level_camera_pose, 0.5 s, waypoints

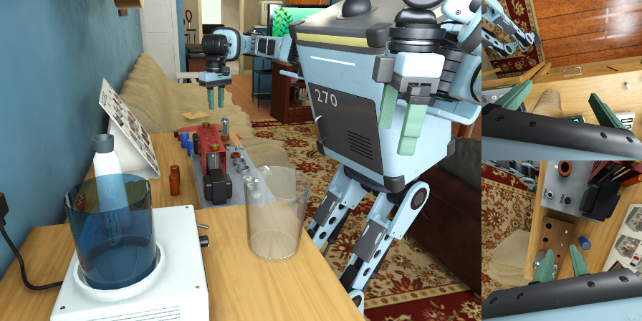R -86 300 1176, 0 100 -1, -75 0 -66, 31. L 240 164 485, -1 100 0, -15 0 -99, 110. Base. Camera 496, 0 40 92, 100 -1 0
R478575544500600499425500434031 L560541371499600500485500401110 B500500500

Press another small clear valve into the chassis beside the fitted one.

R468578578500600500425500434031
